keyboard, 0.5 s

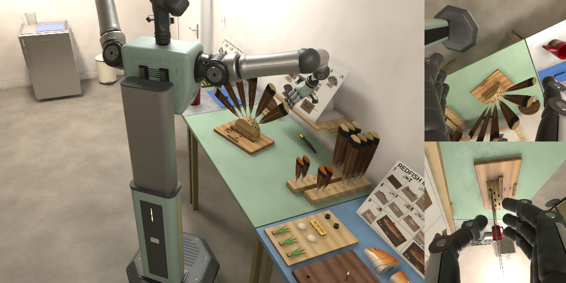R 425 780 1581, -39 85 34, -76 -9 -64, 20, tips 0 -20 145, 23 18 147, 0 18 147, -23 18 147. L -248 556 1852, 0 100 0, 17 0 99, 126, tips 0 76 145, 23 -74 147, 0 -74 147, -23 -74 147. Base. Camera 1120, 1 54 84, 100 -1 0

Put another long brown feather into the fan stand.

R> d47 r17 s60 k16 e3 l10 index 0 -1 0 ring 0 -1 0
